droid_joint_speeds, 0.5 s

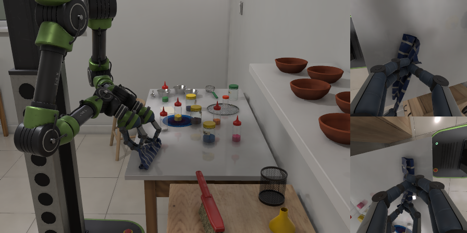R joints -72 -34 131 -55 -80 -103, 265 -61 81, 29 3 -96, -95 5 -29, 0, tips 0 -2 143, 12 3 145, -12 4 145. L joints -62 -29 125 -52 -70 -114, 304 50 58, 29 2 -96, 96 -5 29, 0, tips 0 6 142, 12 -6 144, -12 -6 144. Torso joints 618. Base. Camera 507 -1347 728, -7 93 -37, 100 7 -1

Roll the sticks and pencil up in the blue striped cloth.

[-0.15, -0.01, -0.06, -0.08, -0.07, 0.16, 1.00, 0.000, 0.000, 0.000, 0.000, 0.000, 0.000, 0.000, 0.000, 0.000, -0.08, -0.02, -0.03, -0.08, -0.03, 0.10, 1.00, 0.000, 0.000, 0.000, 0.000, 0.000, 0.000, 0.000, 0.000, 0.000, 0.000, 0.000, 0.000, 0.000]
